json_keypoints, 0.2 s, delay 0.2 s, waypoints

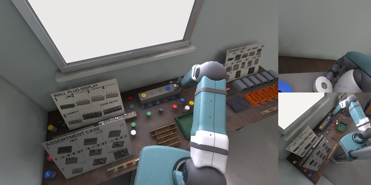R 711 23 82, 6 16 -99, 98 -21 3, 19, tips 17 23 106, 17 69 108, 6 44 67. Base. Camera 10 188 910, 56 12 -82, 21 -98 0
{"arm": {"points": [703.2, 4.2, 200.0, 692.1, 26.8, 81.1, 729.8, 18.9, 82.3], "thumb": [17.0, 22.9, 106.4], "index": [16.9, 68.9, 108.1], "middle": [6.5, 44.0, 67.1]}, "base": [0.0, 0.0, 0.000]}

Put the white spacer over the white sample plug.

{"arm": {"points": [703.2, 3.9, 198.9, 691.8, 26.8, 80.1, 729.8, 18.8, 81.3], "thumb": [17.0, 21.9, 106.9], "index": [16.9, 69.4, 108.1], "middle": [6.5, 43.9, 67.2]}, "base": [-0.7, 0.0, 0.001]}
